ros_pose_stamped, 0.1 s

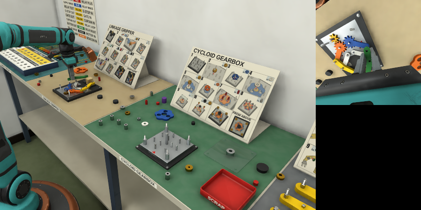R 605 90 910, 0 0 -100, 51 86 0, 17. Base. Camera -370 -927 1498, 77 39 -50, 45 -89 0
pose: {position: {x: 0.6052, y: 0.0905, z: 0.9102}, orientation: {x: 0.266, y: 0.964, z: -0.001, w: 0.002}}
gripper: {position: 0.0173}
base: {forward: 0.0000, left: 0.0000, turn_left: 0.000}

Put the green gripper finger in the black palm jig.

pose: {position: {x: 0.6053, y: 0.0903, z: 0.9041}, orientation: {x: 0.266, y: 0.964, z: -0.001, w: 0.002}}
gripper: {position: 0.0000}
